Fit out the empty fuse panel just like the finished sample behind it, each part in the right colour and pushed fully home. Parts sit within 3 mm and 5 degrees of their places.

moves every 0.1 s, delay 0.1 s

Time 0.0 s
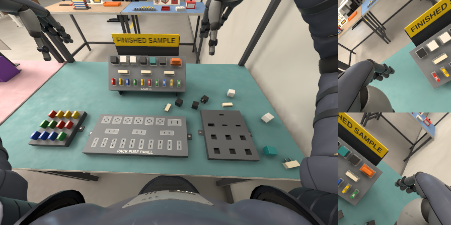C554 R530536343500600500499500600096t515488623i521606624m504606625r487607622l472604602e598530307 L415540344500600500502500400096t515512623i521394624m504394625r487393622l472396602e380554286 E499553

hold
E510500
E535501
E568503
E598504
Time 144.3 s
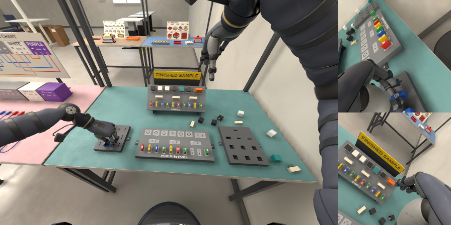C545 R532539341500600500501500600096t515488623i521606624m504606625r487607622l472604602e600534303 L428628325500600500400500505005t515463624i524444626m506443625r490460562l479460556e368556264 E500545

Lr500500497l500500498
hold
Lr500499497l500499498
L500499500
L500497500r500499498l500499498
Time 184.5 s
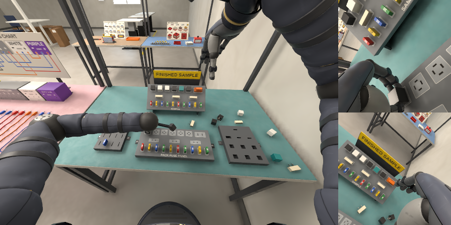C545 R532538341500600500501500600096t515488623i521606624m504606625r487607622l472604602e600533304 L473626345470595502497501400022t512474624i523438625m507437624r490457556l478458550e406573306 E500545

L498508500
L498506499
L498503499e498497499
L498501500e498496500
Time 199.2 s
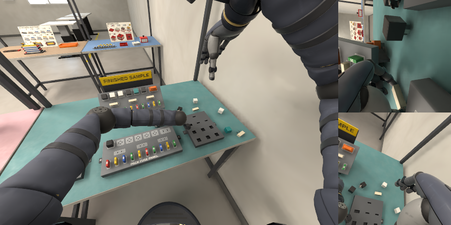C545 R533539341500600500501500600096t515488623i521606624m504606625r487607622l472604602e600533303 L483635365432573502498500400027t515483624i515426625m506456573r490460565l479461558e443574315 E500545

L500495500t501485498i501514498m500500497r500500497l501500497
L500491500m500500497r500500497
L499487500m500500497r500500497l501499498
L499484501i502515497m500500497r500500497l500500498
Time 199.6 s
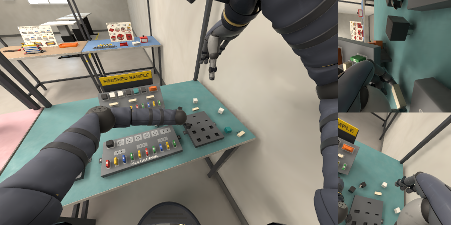C545 R533539341500600500501500600096t515488623i521606624m504606625r487607622l472604602e600533303 L483632365432573502498500400026t515482624i515426625m506456569r490460561l479461555e442572315 E500545

L500483500t501490498i502511498m500500497l500500498e497488503
L500484499t500494499i501507499m500500497r500499497l500500498e498488503
L500485500r500499498l500499499
L500488500t500493499m500499498
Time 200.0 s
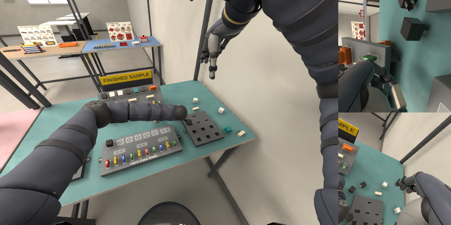C545 R533538341500600500501500600096t515488623i521606624m504606625r487607622l472604602e600532303 L483624365432573502498500400027t515483624i515426625m506456565r490460558l479460553e441567316 E500545

L500492500t500491499i501509499r500498499
L500496500t500489498i501510498l500499499
Lt500488498i501512498m500500499
Lt501486498i501513497r499499499
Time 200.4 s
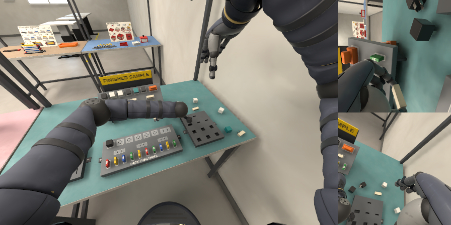C545 R533538341500600500501500600096t515488623i521606624m504606625r487607622l472604602e600532303 L483622365432573502498500400027t514482624i515426625m506455564r490458557l478459552e441566316 E500545

Lt502485498i502514497
hold
L499499499499501499500
L496497496497502496500t501485497m500499499
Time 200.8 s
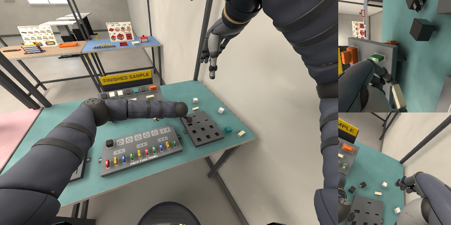C545 R533538341500600500501500600096t515488623i521606624m504606625r487607622l472604602e600532303 L483622365432573502497500400026t515482624i516427625m506456563r490457556l478459551e440566316 E500545

L493494492495504494500
L490491487494506491500
L488489485493508489500
L488488484492508489500
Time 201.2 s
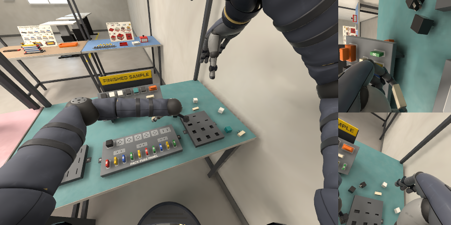C545 R533538341500600500501500600096t515488623i521606624m504606625r487607622l472604602e600532303 L479619360442581501488492401027t515482624i516426625m506455562r490457556l478459551e427564315 E500545

L488489484492508489500
L488490484492508489500
L488491484492507489500
L488490484491507489500
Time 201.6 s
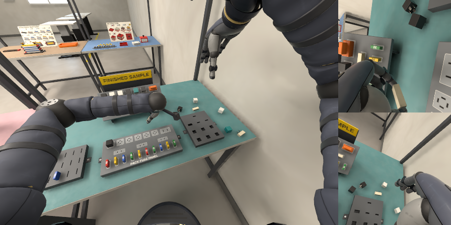C545 R533538341500600500501500600096t515488623i521606624m504606625r487607622l472604602e600532303 L475614353456590497474484405027t515482624i516426625m506455562r490457556l478459551e412563310 E500545

L488491484491508489500e468495484
L487494485492508489500
L486496486492508489500
L486499486492507489500
